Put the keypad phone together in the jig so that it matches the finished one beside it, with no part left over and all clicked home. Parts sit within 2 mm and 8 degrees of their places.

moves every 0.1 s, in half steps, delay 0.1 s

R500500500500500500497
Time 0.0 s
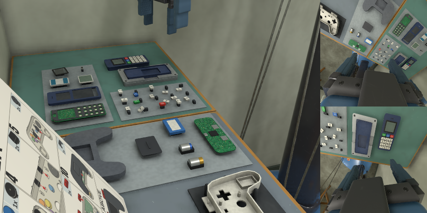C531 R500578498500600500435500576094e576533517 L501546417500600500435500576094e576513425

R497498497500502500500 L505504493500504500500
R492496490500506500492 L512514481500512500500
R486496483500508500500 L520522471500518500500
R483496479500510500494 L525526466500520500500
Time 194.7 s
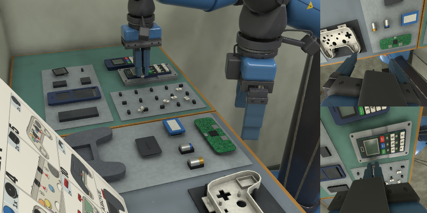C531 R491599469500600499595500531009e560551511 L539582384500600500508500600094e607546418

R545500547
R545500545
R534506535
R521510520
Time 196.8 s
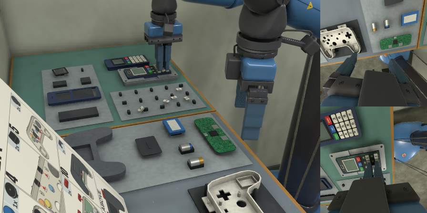C531 R503601481500600500595500531009e572551519 L539582384500600500508500600094e607546419

R500502500
R500500500
hold
hold
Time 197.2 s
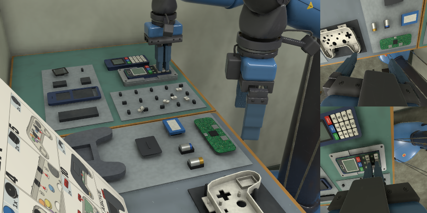C531 R503601481500600500595500531009e572551519 L539582384500600500508500600094e607546419

hold
hold
hold
R500500500500500500507
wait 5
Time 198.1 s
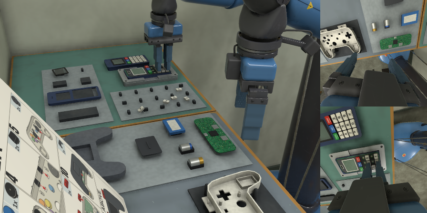C531 R503601481500600500595500531016e572551519 L539582384500600500508500600094e607546419

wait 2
R502496500
R504494501
R509494504
R515496505
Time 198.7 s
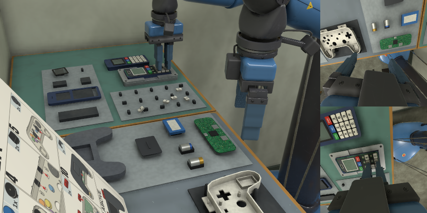C531 R504601481500600500595500531016e573550519 L539582384500600500508500600094e608546418

R513500503
R509504502
hold
hold
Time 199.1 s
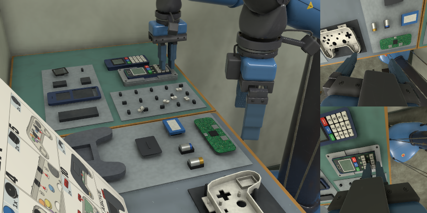C531 R506601482500600500595500531016e575550520 L539582384500600500508500600094e608546418

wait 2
R500500500
R500502500
R500504500
hold
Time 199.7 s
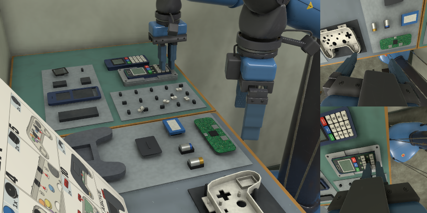C531 R506601482500600500595500531016e575550520 L539582384500600500508500600094e608546418

R502502500
R502504500
hold
R500506500
R500508500
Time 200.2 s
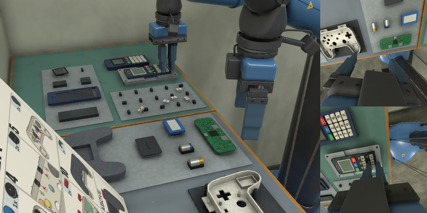C531 R506602481500600500595500531016e575550520 L539582384500600500508500600094e607546419

hold
R500510500
R500512500
R498500500500500500500
R500500500
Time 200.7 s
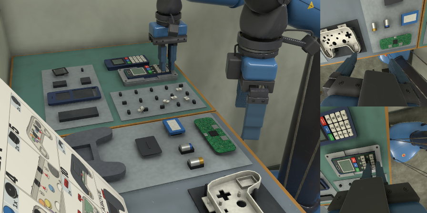C531 R506602482499600499595501531016e575550520 L540582384500600500508500600094e608546419

hold
hold
hold
hold
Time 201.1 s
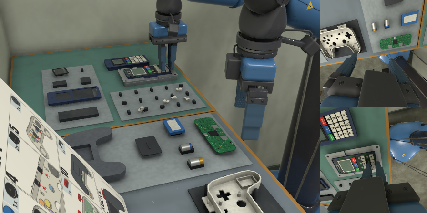C531 R505602481499600500595501531016e575550520 L539582384500600500508500600094e607546418

R503492493500498498500
R502482481500498498505
R503486458500496500500
R507496439502494500500
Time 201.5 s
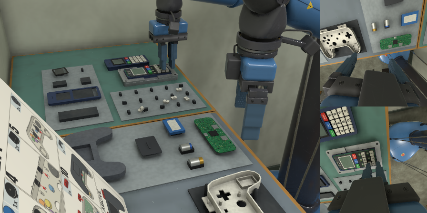C531 R506599477500600499594500533016e573550520 L539582384500600500508500600094e607546418

R510500432502494500500
R507500431500494500500
R507500429498492500500
R507500431498492498500
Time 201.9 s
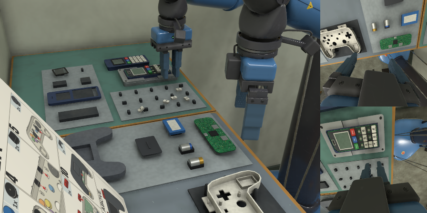C531 R508599461500600500593500538021e566551515 L539582384500600500508500600094e607546418

R506504433498494498500
R505510439498494500500
R504520462500494500500
R501526487
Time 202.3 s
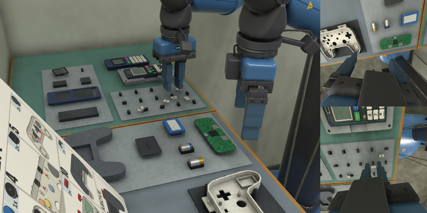C531 R509602449500600500591500542021e560551509 L539582384500600500508500600094e607546419

R502518500
hold
R500500502
hold
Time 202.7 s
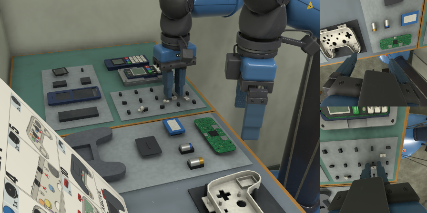C531 R509604449500600500591500543021e560551509 L539582384500600500508500600094e607546419

hold
R500500500
R500502500
R500504500
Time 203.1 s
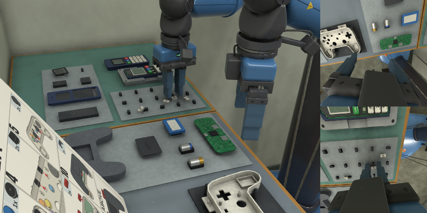C531 R509605449500600500591500542021e560551509 L539582384500600500508500600094e608546418

R500504498
hold
R500502500
hold
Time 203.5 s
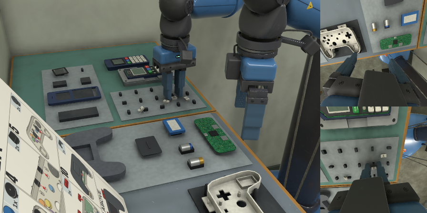C531 R509605448500600500591500542021e560551509 L539582384500600500508500600094e607546419

hold
hold
R500500500500500500497
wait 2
R500498500500500500497
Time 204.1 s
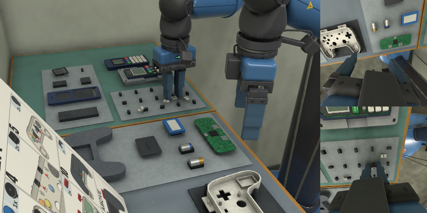C531 R509606448500600500591500542018e560551509 L539582384500600500508500600094e607546419

hold
R500500500500500500497
hold
hold
hold
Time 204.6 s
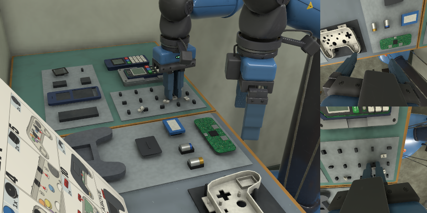C531 R509606448500600500591500542014e560551509 L539582384500600500508500600094e607546419

hold
R500486500500498500500
R500474498500494500500
R498470500500484500500
R497474507500472500500
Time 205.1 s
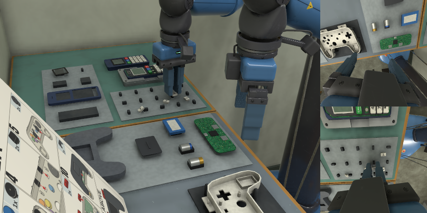C531 R509601448500600500588500548014e560551509 L539582384500600500508500600094e608546418

R498484517500468500500
R495492526500468500500
R494496528500468500500
R492498528500466500500
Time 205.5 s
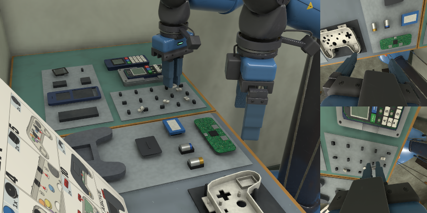C531 R508599453500600500573500568014e562551511 L539582384500600500508500600094e608546418

R492500530500466500500
R492500530500468500500
R494500528500468500500
R494500528500468500500
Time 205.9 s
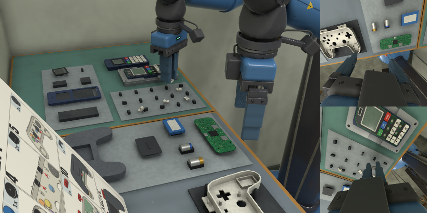C531 R506599460500600500553500585014e564551514 L539582384500600500508500600094e608546418

R492500528500468500500
R492500528500466500500
R492500528502468502500
R494500528502468502500
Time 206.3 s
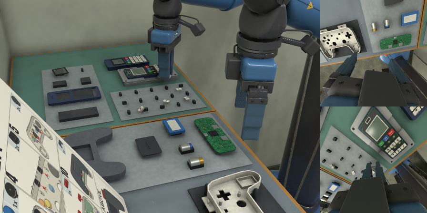C531 R504599466500600500530500596014e566551515 L539582384500600500508500600094e608546418

R494498528500466500500
R492498528500468500500
R492500528500468500500
R494500528500468500500
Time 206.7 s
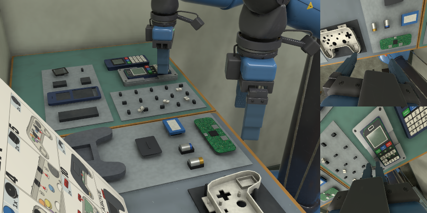C531 R502599472500600500504500600014e568551517 L539582384500600500508500600094e608546418

R494500528500468500500
R492500528502466500500
R492500530502466502500
R492500528500470502500
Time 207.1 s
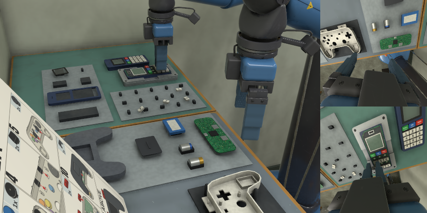C531 R501599479500600500478500598014e570551517 L539582384500600500508500600094e608546418

R493506526500480500500
R496512521500490500500
R498508511
hold
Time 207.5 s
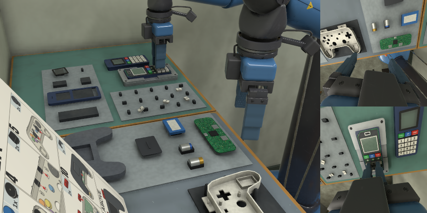C531 R499600483500600500469500595014e571551517 L539582384500600500508500600094e608546418

R500500500
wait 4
R500500500
hold
R500502500
hold
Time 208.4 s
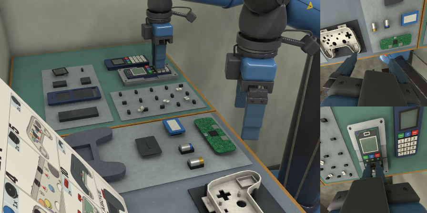C531 R499601483500600500469500595014e571551517 L539582384500600500508500600094e607546419

R500502500
hold
hold
R500502500
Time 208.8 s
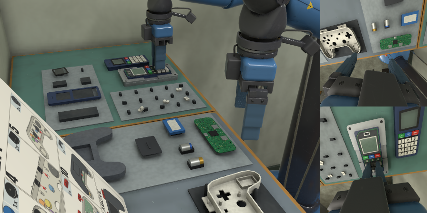C531 R499601483500600500469500595014e571551517 L539582384500600500508500600094e607546419

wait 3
R500502500
hold
R500500500
hold
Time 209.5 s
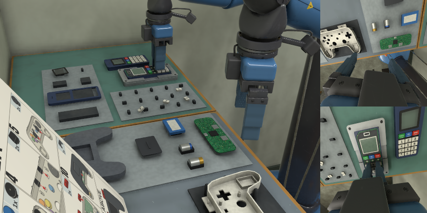C531 R499601483500600500469500595014e571551517 L539582384500600500508500600094e607546419

hold
hold
hold
hold
hold
hold
R502500500
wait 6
R502500500500500500505
hold
hold
hold
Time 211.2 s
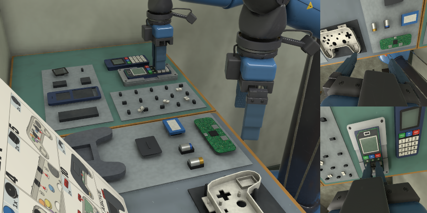C531 R500601483500600500469500595019e572551518 L539582384500600500508500600094e607546419

hold
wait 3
R500496502
R503492503500504500500
R505492503500516500500
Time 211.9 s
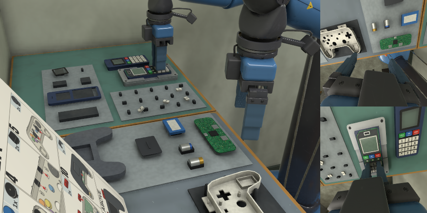C531 R500601483500600500469500595019e572551518 L539582384500600500508500600094e608546418

R503496503500526500500
R502500502500532500500
R502500502500532500500
R502500502500532500500
